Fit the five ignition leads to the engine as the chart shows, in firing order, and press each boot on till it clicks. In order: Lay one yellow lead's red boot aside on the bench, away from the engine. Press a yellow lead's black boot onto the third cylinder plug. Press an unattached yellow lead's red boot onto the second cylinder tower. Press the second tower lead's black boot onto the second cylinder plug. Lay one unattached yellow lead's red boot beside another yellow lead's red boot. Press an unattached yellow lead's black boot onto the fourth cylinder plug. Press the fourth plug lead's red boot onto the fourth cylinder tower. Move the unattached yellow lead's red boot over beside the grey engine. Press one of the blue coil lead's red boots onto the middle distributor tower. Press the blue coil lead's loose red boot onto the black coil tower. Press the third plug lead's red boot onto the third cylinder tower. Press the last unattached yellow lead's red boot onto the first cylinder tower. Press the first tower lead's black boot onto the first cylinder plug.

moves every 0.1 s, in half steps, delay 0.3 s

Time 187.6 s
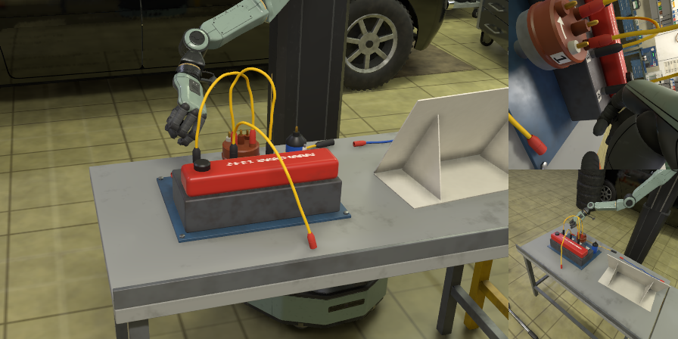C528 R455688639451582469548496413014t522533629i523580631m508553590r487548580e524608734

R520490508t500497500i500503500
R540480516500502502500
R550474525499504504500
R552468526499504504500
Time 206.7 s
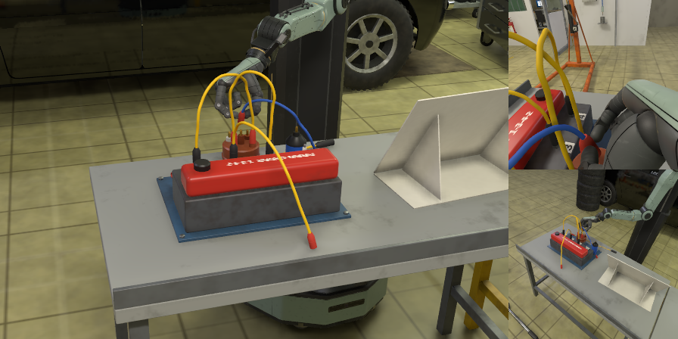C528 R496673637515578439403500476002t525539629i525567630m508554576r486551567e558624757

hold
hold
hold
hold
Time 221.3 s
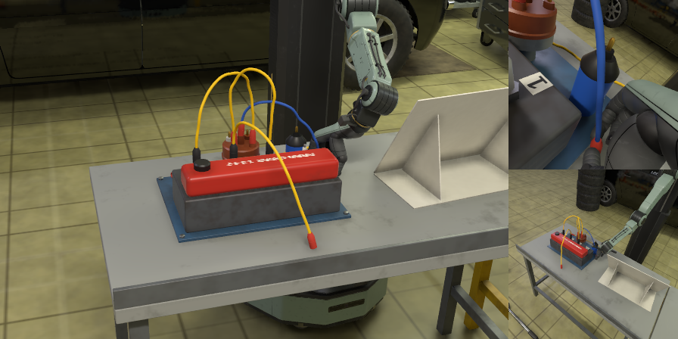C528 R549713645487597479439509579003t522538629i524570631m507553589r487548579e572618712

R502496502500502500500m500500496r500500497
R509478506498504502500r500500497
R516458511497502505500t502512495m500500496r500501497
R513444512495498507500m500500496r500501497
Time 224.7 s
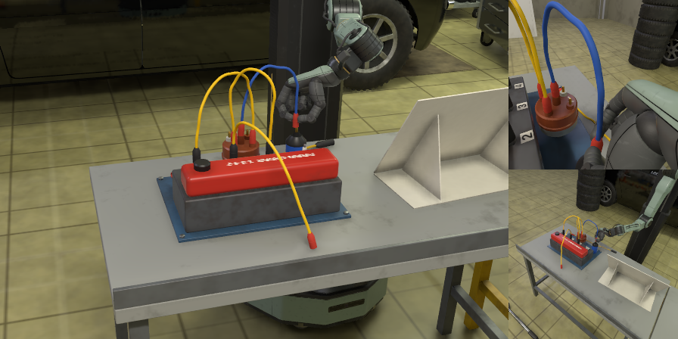C528 R530680651476586456412500547002t522540628i524569631m508554576r486552568e568636751

hold
hold
hold
hold
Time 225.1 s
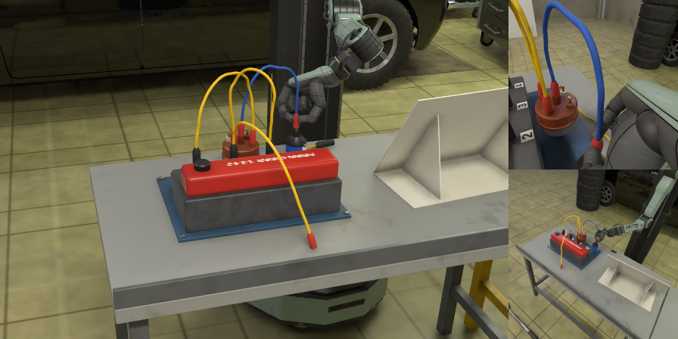C528 R530680651477587456412500547002t522540628i524569631m508554576r486552568e568636751

hold
hold
hold
hold
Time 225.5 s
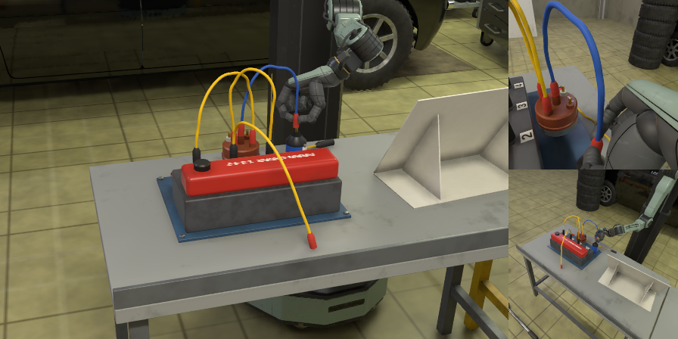C528 R530680651476587456412500547002t523540628i524568631m508554576r486552568e568636751

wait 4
R500498500
R502500500
R504504499
R502508500
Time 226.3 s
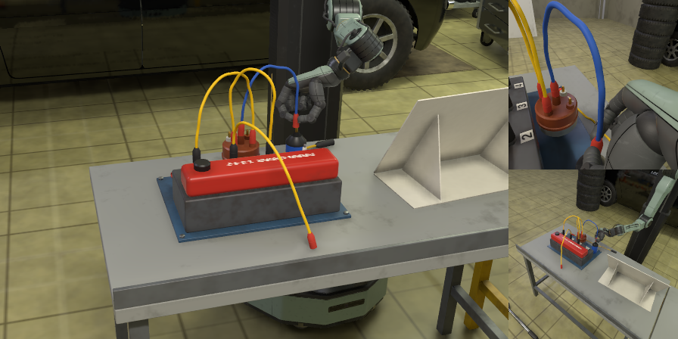C528 R530680651476587456412500547002t523540628i524568631m508554576r486552568e568636751

R502510500
R500510500
R500508500
hold
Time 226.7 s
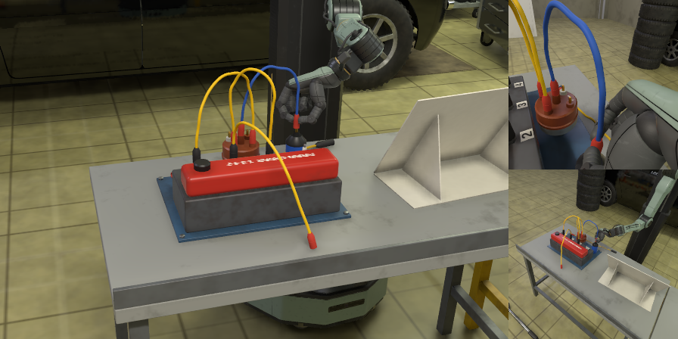C528 R530681651476586456412500547002t523540628i524568631m508554576r486552568e568636751

hold
Rt501513495i503487492
R500506500t501514494i503486491
R498508500
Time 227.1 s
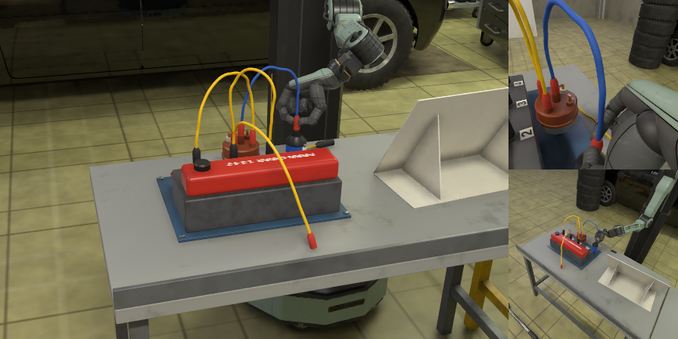C528 R530682651476586456412500547003t523540628i524568631m508554576r486552568e568636751

R498510498
R498514500
R498518500
R498522500
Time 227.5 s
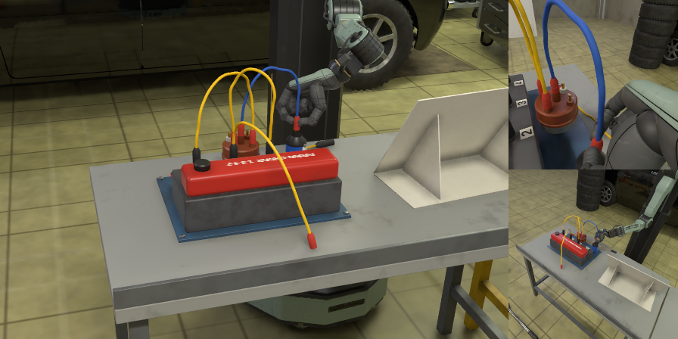C528 R530682651476586456412500547002t523540628i525568630m508554576r486552568e568636751

R498524500
R498524500
hold
R500520502t501516494i502486494
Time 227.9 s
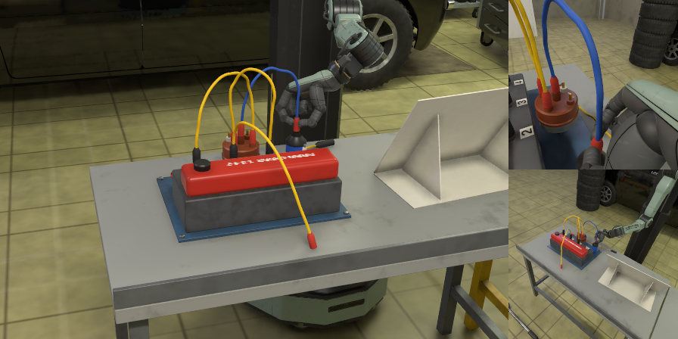C528 R530683651476586455412500547003t523539628i525568630m508554576r486552568e568636751

hold
hold
R500502498
hold
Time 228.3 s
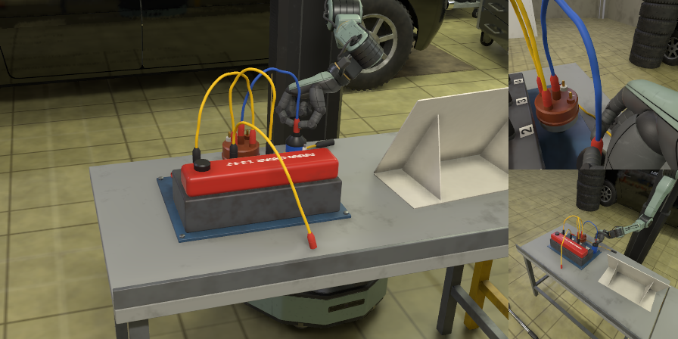C528 R530684651476586455412500547003t523539627i525568629m508554576r486552568e568636751

R498504498
R498504500
hold
hold
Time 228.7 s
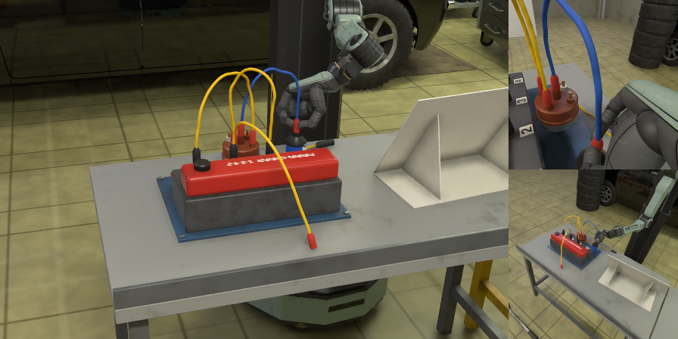C528 R530683651476587456412500547002t522540628i524569631m508554576r486552568e568636750

R498504500
Rt501511495i502489494
Rt501504498i501496498
Rt500499500i500501500
hold
Rt500499500
Rt500499500i500501500
Rt500497500i500503500
Rt500493501i499510500m500499504r500498503
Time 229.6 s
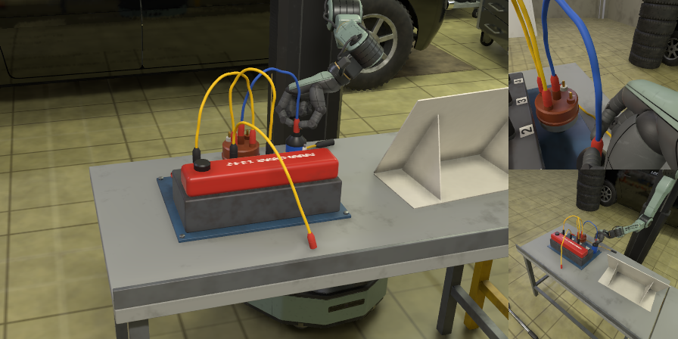C528 R530684651476586456412500547004t522538628i524569631m508554576r486552568e568636751

Rt500492502i499508500m500500507r500497507
Rt500497501m500500507r500497508
Rt500501500m500500507r500498508
Rt500504499m500499506
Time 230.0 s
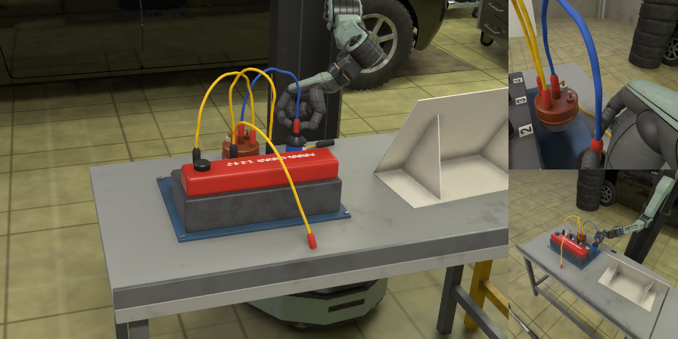C528 R530684651476587456412500547012t523533629i524575631m508553578r487551569e568636751

Rm500499505r500500504
hold
Rt500501500m500500502
R500498500
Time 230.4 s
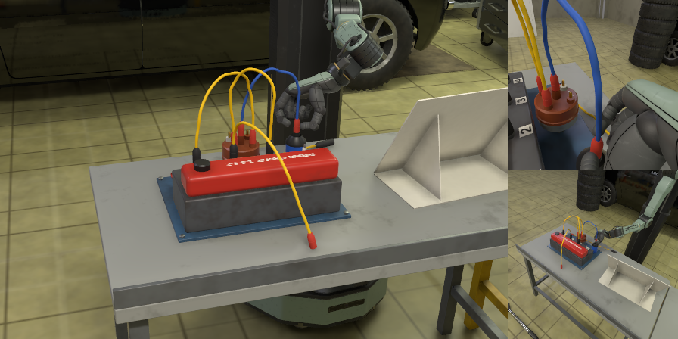C528 R530684651476587456412500547013t522533629i523578631m508553587r487548578e568636751

R502486502
R507472505
R510464508
R511460512t500499500i500501500
R512450518
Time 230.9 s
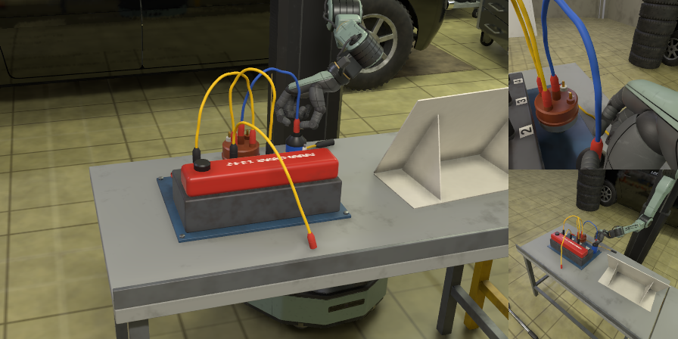C528 R530683651476587456412500547012t523534629i523578631m508553589r487549580e568636751

R520444520
R549460519499504496500
R576484511496508493500
R579498478494508491500
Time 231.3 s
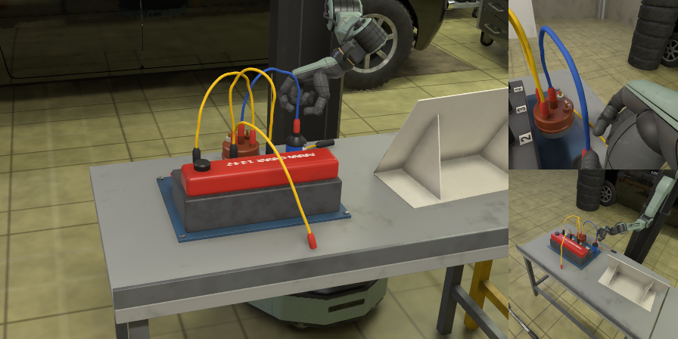C528 R532673654477586456412500547013t522534629i523579631m508553590r487549580e568636753

R568502443496506489500
R549498417497506486500
R532494406497508484500
R521486402499508484500
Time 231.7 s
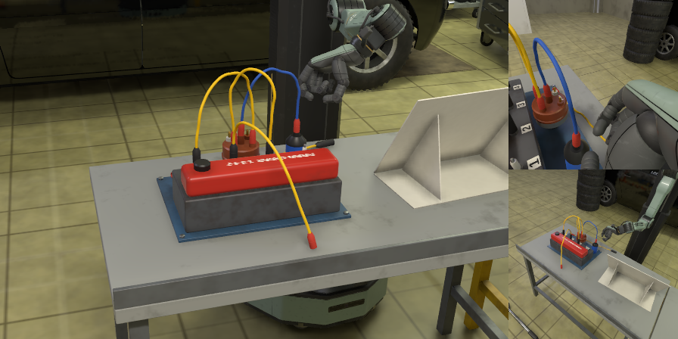C528 R546668654478586454414505551013t522534629i523579631m508553590r487549580e571636751

R516478405501510485500
R516470409501510485500
R520466414501510484500
R515466423501510484500
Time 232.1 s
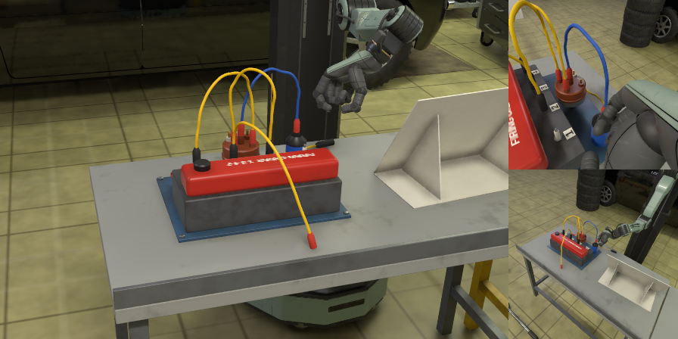C528 R554667635484587453418515556013t522534629i523579631m508553590r487549580e575629730

R511466434502510487500
R511470451502508489500
R509474465500506492500
R505486483
